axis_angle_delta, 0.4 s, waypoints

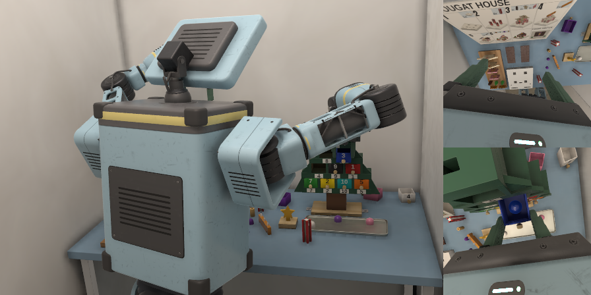R 572 -238 246, 38 13 -91, 30 -95 -1, 49. L 480 296 415, 0 0 -100, 0 -100 0, 110. Base. Camera -937 -794 765, 78 55 -28, 55 -83 -8

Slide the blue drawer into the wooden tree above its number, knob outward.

right position: 1.0 0.4 0.1; gripper: 4.3
left position: 0.0 0.0 0.0
base: 0.0 0.0 0.0
